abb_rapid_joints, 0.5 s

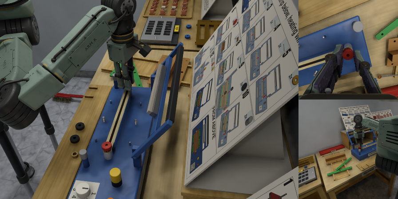R joints 71 83 -63 122 98 -116 -108, 601 -101 116, 1 0 -100, 35 94 0, 22. Torso joints 604. Base. Camera 793 -822 660, -13 76 -64, 99 14 -4
MoveAbsJ [71.0,83.1,-62.8,122.1,98.5,-116.1,-108.3], vmax, fine, tool0;
g_MoveTo 22.4;
Set_torso [604.2];
Set_base [0.0,0.0,0.0];

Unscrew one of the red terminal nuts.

MoveAbsJ [70.7,83.5,-63.2,121.4,99.1,-116.4,-149.2], vmax, fine, tool0;
g_MoveTo 0.0;
Set_base [0.0,-0.1,0.0];
